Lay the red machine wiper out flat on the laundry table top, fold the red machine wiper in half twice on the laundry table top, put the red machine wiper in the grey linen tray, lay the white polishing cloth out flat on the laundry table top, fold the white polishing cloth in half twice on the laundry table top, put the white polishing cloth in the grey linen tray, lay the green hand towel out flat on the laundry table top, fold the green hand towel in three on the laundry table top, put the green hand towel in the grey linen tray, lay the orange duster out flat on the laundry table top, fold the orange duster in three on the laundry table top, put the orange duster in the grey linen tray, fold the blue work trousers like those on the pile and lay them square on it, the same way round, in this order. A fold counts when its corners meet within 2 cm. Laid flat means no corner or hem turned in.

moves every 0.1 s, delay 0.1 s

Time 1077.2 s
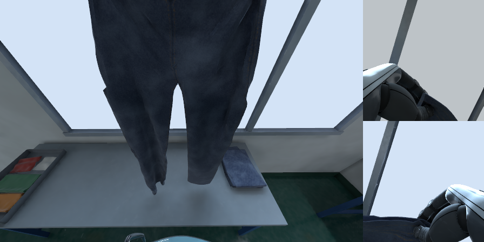C540 R541479344456578544507454588000t515543622i521557625m504556624e609502274 L457479343589541520514517402000t515458622i520445625m504445625e382500257 E500540

hold
hold
hold
hold
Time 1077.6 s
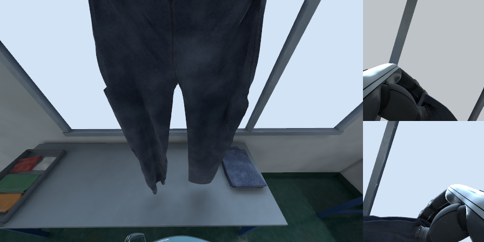C540 R541479344456578544507454588000t515543622i521557625m504556624e609502274 L457479343589541520514517402000t515458622i520445625m504445625e382500257 E500540

hold
hold
hold
hold
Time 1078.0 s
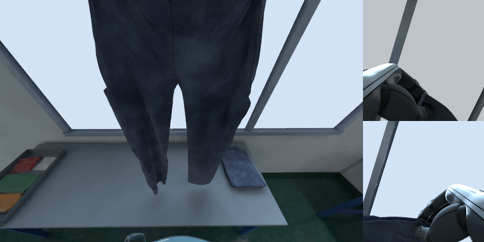C540 R541479344456578544507454588000t515543622i521557625m504556624e609502274 L457479343589541520514517402000t515458622i520445625m504445625e382500257 E500540

hold
hold
hold
hold
